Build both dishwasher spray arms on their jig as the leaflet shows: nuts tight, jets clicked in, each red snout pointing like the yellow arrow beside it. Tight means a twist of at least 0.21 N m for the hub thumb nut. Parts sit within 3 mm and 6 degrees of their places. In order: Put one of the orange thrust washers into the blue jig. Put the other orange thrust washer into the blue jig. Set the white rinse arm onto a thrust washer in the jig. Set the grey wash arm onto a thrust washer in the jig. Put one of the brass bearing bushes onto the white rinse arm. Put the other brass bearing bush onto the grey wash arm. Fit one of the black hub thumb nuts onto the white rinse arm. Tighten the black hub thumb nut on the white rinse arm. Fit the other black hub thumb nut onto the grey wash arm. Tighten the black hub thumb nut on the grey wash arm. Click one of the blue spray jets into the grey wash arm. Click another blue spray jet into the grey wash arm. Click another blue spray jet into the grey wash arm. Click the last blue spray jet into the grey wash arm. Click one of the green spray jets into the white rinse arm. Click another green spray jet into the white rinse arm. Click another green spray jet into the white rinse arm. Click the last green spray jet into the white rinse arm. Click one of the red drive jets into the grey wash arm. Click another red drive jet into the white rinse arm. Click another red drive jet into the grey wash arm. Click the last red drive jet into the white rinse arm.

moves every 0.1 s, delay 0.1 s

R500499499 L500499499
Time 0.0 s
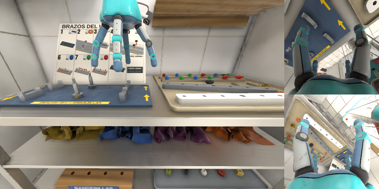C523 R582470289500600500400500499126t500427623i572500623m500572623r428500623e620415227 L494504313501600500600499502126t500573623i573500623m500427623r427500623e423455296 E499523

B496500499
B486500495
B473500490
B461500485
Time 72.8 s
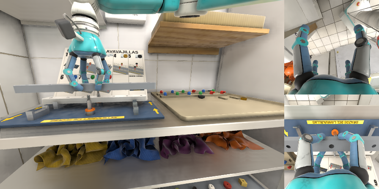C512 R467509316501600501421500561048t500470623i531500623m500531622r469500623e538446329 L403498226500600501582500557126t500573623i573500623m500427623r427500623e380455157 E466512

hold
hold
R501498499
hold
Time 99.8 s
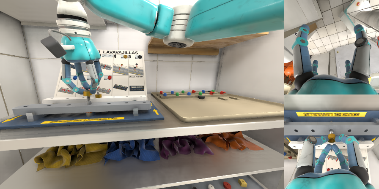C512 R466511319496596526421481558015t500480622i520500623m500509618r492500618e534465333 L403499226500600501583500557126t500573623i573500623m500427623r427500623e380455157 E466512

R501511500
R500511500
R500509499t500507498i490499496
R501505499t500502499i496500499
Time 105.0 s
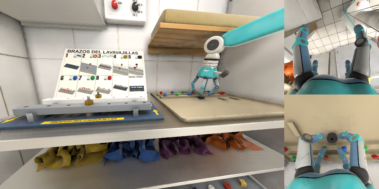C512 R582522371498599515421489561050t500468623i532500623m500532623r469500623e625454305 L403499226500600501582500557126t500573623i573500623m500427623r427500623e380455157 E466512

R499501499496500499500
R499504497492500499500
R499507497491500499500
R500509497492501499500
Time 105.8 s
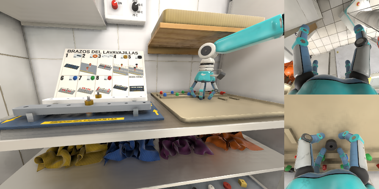C512 R581528369500600500421500562050t500468623i532500623m500532623r469500623e622459311 L403499226500600501583500557126t500573623i573500623m500427623r427500623e380455157 E466512

hold
Rt500504500i495500500m500496500r504500500
Rt500505500m500495500r505500500
Rt500505500i494500500m500495500
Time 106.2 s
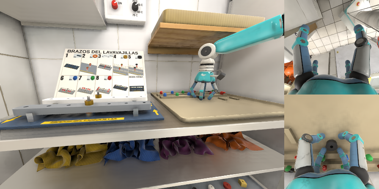C512 R582528369500600501421500562044t500472623i529500623m500529623r472500623e622459311 L403499226500600501582500557126t500573623i573500623m500427623r427500623e380455157 E466512

Rt500505500i494500500m500495500r505500500
Rt500505500i494500500m500495500r505500500
Rt500505500i494500500m500495500r505500500
Rt500505500i494500500m500495500r505500500
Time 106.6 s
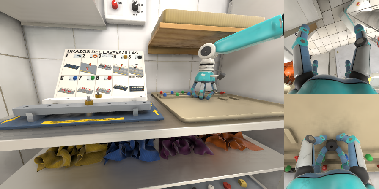C512 R582528370500600501421500562033t500478623i522500624m500524623r476500623e622459311 L403499226500600501582500557126t500573623i573500623m500427623r427500623e380455157 E466512

Rt500505500i494500500m500500499r499500500
Rt500505500i494500500m500501500r499500500
Rt500505500i499500499
Rt500503500
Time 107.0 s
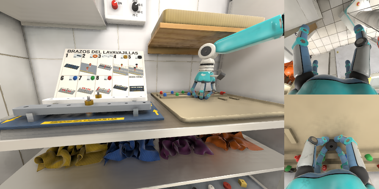C512 R582528369500600501421500562029t500483623i518500624m500525624r475500624e622459311 L403499226500600501583500557126t500573623i573500623m500427623r427500623e380455157 E466512

Rt500503498i492500497m500493498r508500497
Rt500506496i487500494m500486494r513500495
Rt500509495i483500492m500482492r517500493
Ri485500493
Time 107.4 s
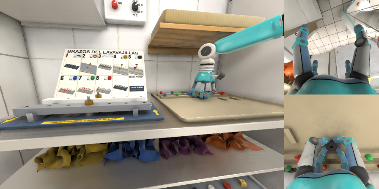C512 R582528370500600501421500562025t500485622i515500622m500523623r477500623e622459311 L403499226500600501583500557126t500573623i573500623m500427623r427500623e380455157 E466512

R500497499t500504498i491500496m500489496r511500496
R500492499
R500487499500499501500
R499488498506496504500
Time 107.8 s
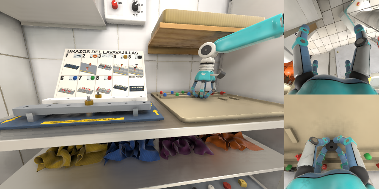C512 R581526369500600501421499561025t500485622i515500623m500523623r477500623e623458310 L403499226500600501582500557126t500573623i573500623m500427623r427500623e380455157 E466512

R498491495513493506500
R492492486518486506500
R485491477521479504500e515481464
R477489471520474500500t500505498i490501495m499488495r512501495
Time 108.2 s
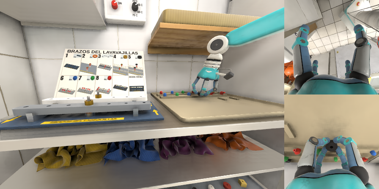C512 R577523365489596524411480541025t500485622i515500623m500523623r477500623e628450298 L403499226500600501582500557126t500573623i573500623m500427623r427500623e380455157 E466512

R471487468518471496500t500506497i488501494m499486494r514501494
R468488467515470491500t500504498i491501496m499488496r512501496
R465489467512470488500i491501496m499489496r512501496
R463489471510470486500i491501496m499489496r512501496
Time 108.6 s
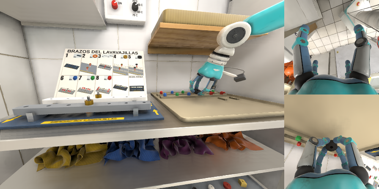C512 R563518351485590540401487493025t500485622i515500622m500523623r477500623e630447292 L403499226500600501582500557126t500573623i573500623m500427623r427500623e380455157 E466512

R463490475508471485500i491501496m499488495r512501495
R466492481505474486500i491501496m499488495r512501495
R470493487503478488500i491501496m499488495r512501495
R470493489503478489500i491501496m499488495r512501495
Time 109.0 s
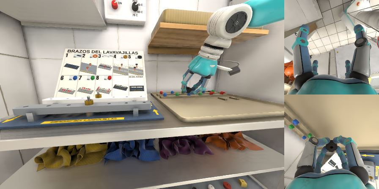C512 R548514342487589543411509455025t500485622i514500622m500523623r476500623e625452304 L403499226500600501583500557126t500573623i573500623m500427623r427500623e380455157 E466512

R465494490502474487500i492501497m498488496r513501495e474533545
R459495491501471486500i492501497m498488496r513501495e463543552
R455498492499469486500i492501496m498488495r513501495e455541550
R454496494499469488500i492501496m498488495r513501495
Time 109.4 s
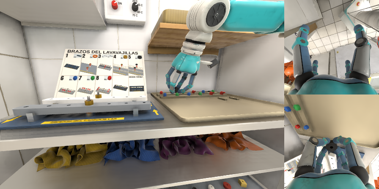C512 R534513339487591539436523427025t500485622i514500623m500523623r476500623e615464319 L403499225500600501583500557126t500573623i573500623m500427623r427500623e380455157 E466512

R454497494500468489500t500503499i492501496m498488495r513501495
R454499495500468490500i492501496m498488495r513501494
R453499497499468490500i492501496m498488495r514502494
R453498499499468490500i493502497m498488495r514502495
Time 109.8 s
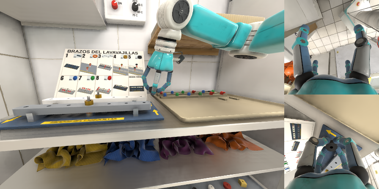C512 R511513337486594530488529405024t500485622i514500622m500523623r476500623e588475336 L403499226500600501582500557126t500573623i573500623m500427623r427500623e380455157 E466512

R453496501499468489500i493502497m497488495r514502495
R453494502498468487500i493502497m497488495r514502495
R454493504497469486500i491502495m497486494r515502493e446490503
R454492505496469486500i493502496m497488495r514502494e444485498
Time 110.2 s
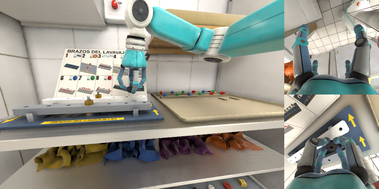C512 R493512337491597522533524409024t500485622i514500622m500523623r476500623e570476340 L403499226500600501583500557126t500573623i573500623m500427623r427500623e380455157 E466512

R455491505494468488500i491502496m497486495r515502494
R456493504492468490500t499505498i490502495m497485493r516502493e448490490 Le500500500
R459496503492470493500t499506497i488502494m497483492r517502492e454491489
R464496501492472497500i488502494m497483492r517502493 Le500500500
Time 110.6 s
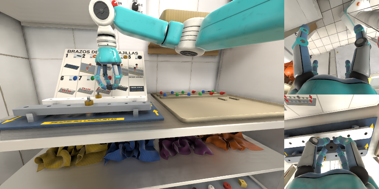C512 R473510339501600509574505433024t500486622i514500622m500523623r476500623e546470337 L403499226500600501583500556126t500573623i573500623m500427623r427500623e380455157 E466512

R474498499493479500500t499503498i491502496m497487495r515502494e474502491
R484498498495486502500t499501499i494502497m497489496r512502495
R493501498497493502500i494502497m497489495r512502495
Ri494502497m496487495r513502495
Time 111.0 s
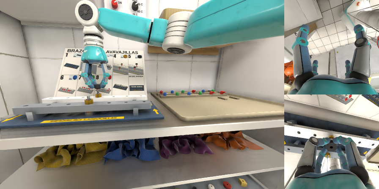C512 R462509338500600499590499457025t500485622i514500622m500523623r476500623e534469333 L403499225500600501583500556126t500573623i573500623m500427623r427500623e380455157 E466512

Ri493502497m496487495r515502494
Ri493502497m496488495r515502494
R501499500i494502497m496488495r514502494
R501501502500500499500i494502497m496487495r514502494
